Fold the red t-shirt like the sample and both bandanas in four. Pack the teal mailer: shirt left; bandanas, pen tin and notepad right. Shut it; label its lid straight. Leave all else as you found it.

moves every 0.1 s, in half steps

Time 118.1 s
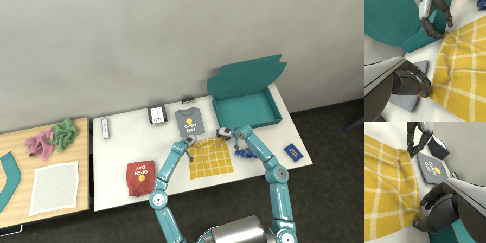C565 R551825373500600500416500554032t515523625i521570626m504570625e613790306 L499823363498600509444507418000t516446622i521434625m504454623e457779274

R500510500
R500520500
R500524500
R500520500
R500514500
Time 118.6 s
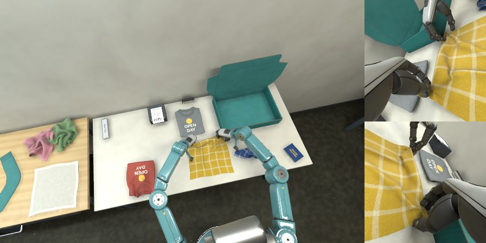C565 R551830373500600500416500554032t515523625i521570626m504570625e614793306 L499823363498600509444507418000t516446622i521434625m504454623e457779274

hold
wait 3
R500502500
hold
R500504500
R500504500
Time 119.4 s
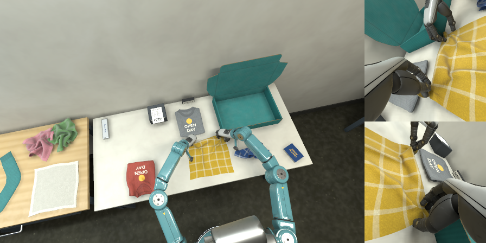C565 R551831373500600500416500554032t515523625i521570626m504570625e614794306 L499823363498600509444507418000t516446622i521434625m504454623e457779274

R500504500
R500504500
hold
Rt500501499
hold
Ri500500499
hold
Rt500504500i500495500m500495500
Ri500497500
Ri500496500
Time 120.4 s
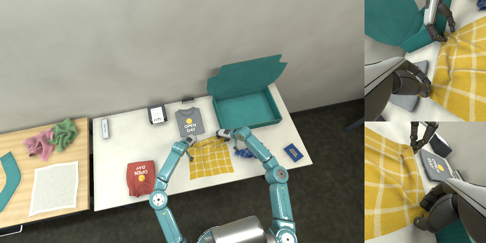C565 R551831373500600500416500554024t515527624i521567625m504566625e614794306 L499823363498600509444507418000t516446622i521434625m504454623e457779274

R502504499t500503500i500495500m500495500
Rt500503500i500496500m500496500
Ri500496500m500496500
Rt500503500i500495500m500495500
R500506500t500503500
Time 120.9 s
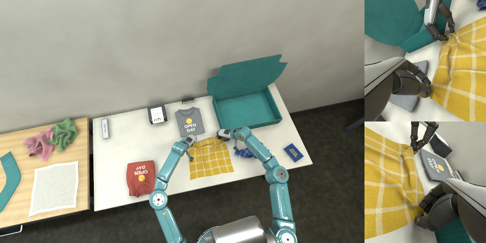C565 R551831373500600500416499554016t515530624i521562625m504560625e614794306 L499823363498600509444507418000t516446622i521434625m504454623e457779274

Rt500503500i500495500m500495500
Rt500503500i500495500m500495500
R503504501t500503500i500495500m500495500
Rt500504500i500494500m500495500
Ri500494500m500495500
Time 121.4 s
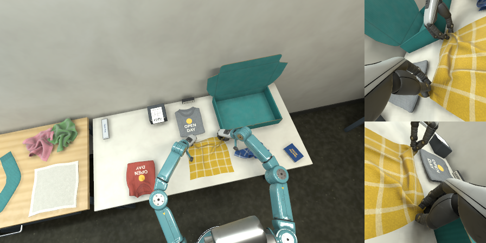C565 R551831373499600500416499554005t516535624i521556626m504553625e614794306 L499823363498600509444507418000t516446622i521434625m504454623e457779274

Rt500504500i500493499m500495500
Rt499504500i500492498m500495500
Ri500493498m500495500
Rt500505500i499498499
Rt500504499i499497499m500498499
Rt500509497i499494498m501497498
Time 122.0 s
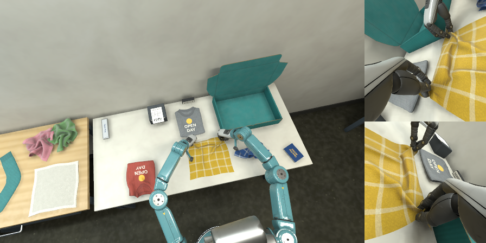C565 R551831373500600500416499554000t515536625i521552626m504549626e614794306 L499823363498600509444507418000t516445622i521434625m504454623e457779274

Rt501512496i499490497m501495497
hold
hold
hold
hold
R502504499
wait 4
R501506502
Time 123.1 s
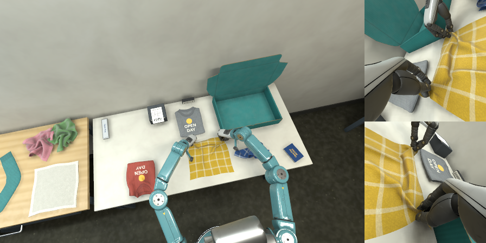C565 R551831373500600500416500554000t515536625i522550626m504549626e614794306 L499823363498600509444507418000t516445622i521434625m504454623e457779274

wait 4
R503504501
hold
hold
R503506501
hold
hold
R498496501504500500500 L496500500504500500500
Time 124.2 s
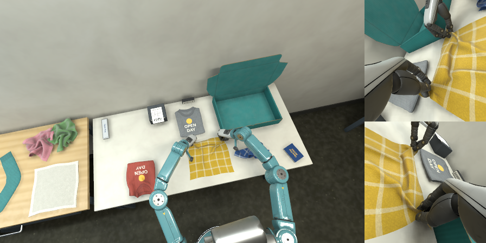C565 R551831373500600500416500554000t515536625i522550626m504549626e614794306 L499823363498599510444507418000t516445622i521434625m504454623e457779274

R495486498509500501500 L493500499506500500500
R493470492516500502500 L491496493509500501500
R493462488520500503500 L491492489512500502500
R493460483523500504500 L493490483513502501500
R494462481526500505500 L494490481515502500500e468480474
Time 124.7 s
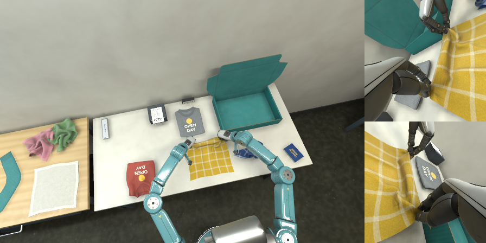C565 R549822371498598518416489553000t515536625i521550626m504549626e622792305 L497822361497598520443515419000t516445622i521434625m504454623e450777270

R498466475527500504500 L498486475520500503500e465472467
R504470468527500504500 L503480469526500505500
R507476463527500504500 L507478463527500504500
R506482461527500504500 L507478458527500502500
R505486465521500504500 L505482464520500503500
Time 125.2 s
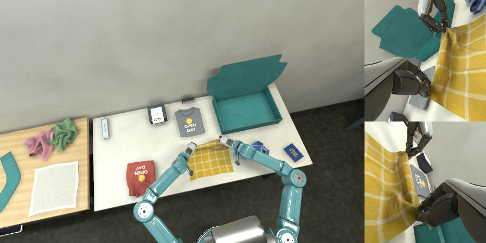C565 R550815363494590542417472548000t515536625i521550626m504549626e635792301 L498816352494590542443531424000t516445622i521434625m504454623e441771260

R504490473514500503500e528498489 L504484473516500502500
R503496486507500501500 L503492486
R500498496
hold
hold
B499500500
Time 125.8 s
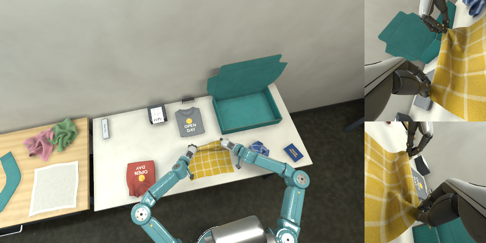C565 R550814360493588546417469547000t515536625i521550625m504549626e639792300 L498814350493588547442535426000t516445622i521434625m504454623e438772257

B490500500
B475501500
B462502500
B457502500
L500500500 B462501500
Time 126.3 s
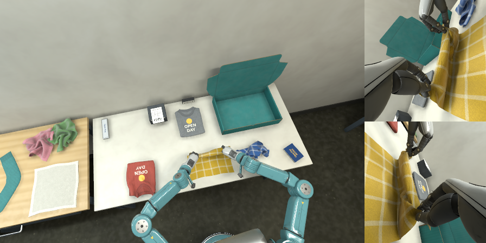C565 R552814346493588546417469546000t515536625i521550625m504549626e641792285 L500814335493588547442535426000t516445622i521434625m504454623e440771243

B476501500
hold
hold
hold
hold
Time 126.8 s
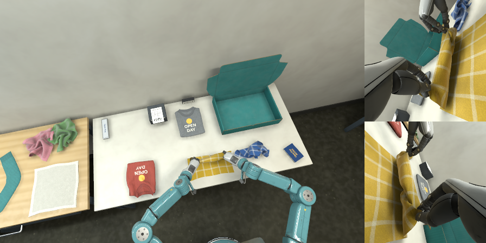C565 R553814340493588546417469547000t515536625i521550625m504549626e642792279 L501815330493588546442535426000t516445622i521434625m504454623e441772237

hold
hold
R501504493506500500500 L501504493505500502500
R504508483513500501500 L502508484512500502500
R505516476519500503500 L504514477520500503500
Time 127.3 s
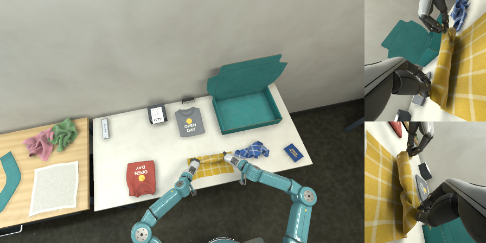C565 R553815339493586550417467545000t515536625i521550625m504549626e644794278 L502815328492586550442537427000t516445622i521434625m504454623e439773236

R506520472525500503500 L506520472525500503500
R506524467529500503500 L506524467527500504500
R505526465530500505500 L506524467530500505500
R504530468530500505500 L505526470530500505500
R504530473529500503500 L504530473530500505500
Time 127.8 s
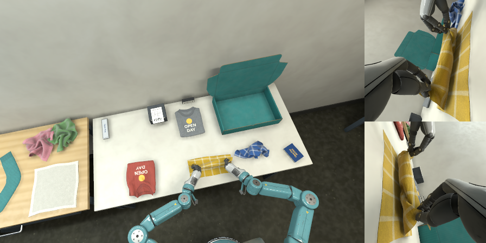C565 R554821331490570570419453535000t515536625i521550625m504549626e650805274 L503820321489571570440552439000t516445622i521434625m504454623e433789232

R505530474527500504500 L502532473529500503500
R504530477525500503500 L503530475527500502500e493552488
R503526481520500503500 L501526482521500504500
R504520488516500502500 L504520488514500503500
R501512493 L501510493507500501500
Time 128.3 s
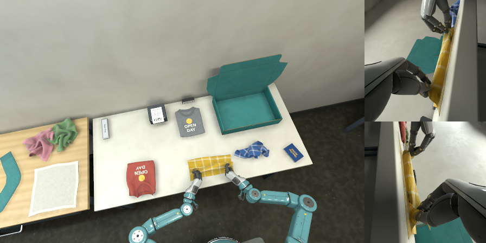C565 R555827326488554583420445524000t515536625i521550625m504549626e653817269 L504827315488554583439562450000t516445622i521434625m504454623e431802230

hold
hold
hold
hold
R499486507 L499488507
R497472514496500500500e498470512 L499474513497500499500
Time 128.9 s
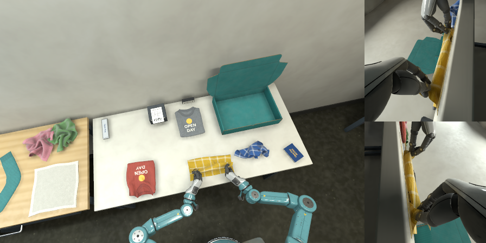C565 R555826326488553584420445524000t515536625i521550625m504549626e653817269 L504826316487553584439562451000t516445622i521434625m504454623e431802229

R498456522493500499500 L498456522493500499500
R498446527490500497500 L496444527491502499500
R496438532490500497500 L496438532489500500500
R496434532489500500500 L494434533488500498500
R495432530489500500500 L495432530490500497500e509436507
